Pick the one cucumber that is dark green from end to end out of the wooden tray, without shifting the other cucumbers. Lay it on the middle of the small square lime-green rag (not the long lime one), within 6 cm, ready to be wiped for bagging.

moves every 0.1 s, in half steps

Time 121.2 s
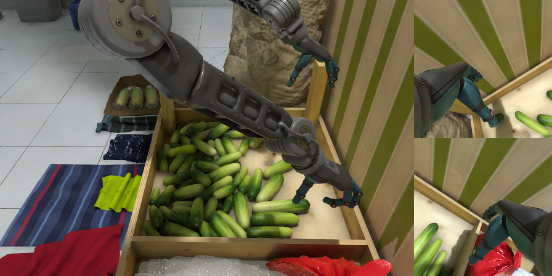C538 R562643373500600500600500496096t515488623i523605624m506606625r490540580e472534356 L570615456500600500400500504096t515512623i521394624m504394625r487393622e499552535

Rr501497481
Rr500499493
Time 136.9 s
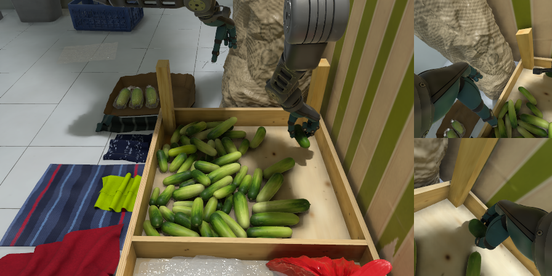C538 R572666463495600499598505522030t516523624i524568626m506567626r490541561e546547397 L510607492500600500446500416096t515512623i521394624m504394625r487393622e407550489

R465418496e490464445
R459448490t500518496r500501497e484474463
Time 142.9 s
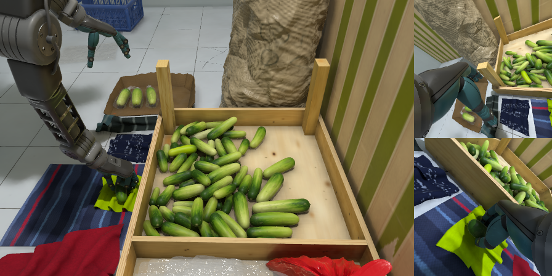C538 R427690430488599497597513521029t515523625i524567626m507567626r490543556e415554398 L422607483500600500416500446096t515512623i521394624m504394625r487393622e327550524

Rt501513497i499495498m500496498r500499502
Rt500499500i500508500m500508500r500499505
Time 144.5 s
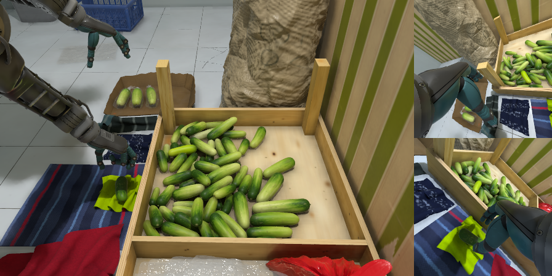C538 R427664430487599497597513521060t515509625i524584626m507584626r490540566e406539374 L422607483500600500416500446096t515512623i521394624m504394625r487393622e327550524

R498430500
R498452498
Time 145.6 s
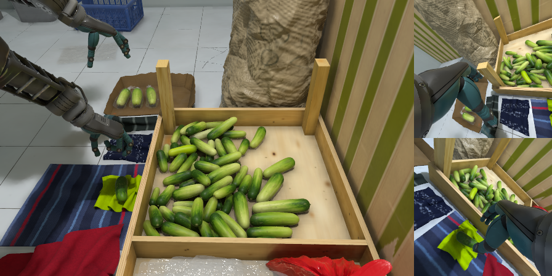C538 R426653430488599497597513521060t515509625i524584626m507584626r490540566e405533367 L422607483500600500416500446096t515512623i521394624m504394625r487393622e327550524

done
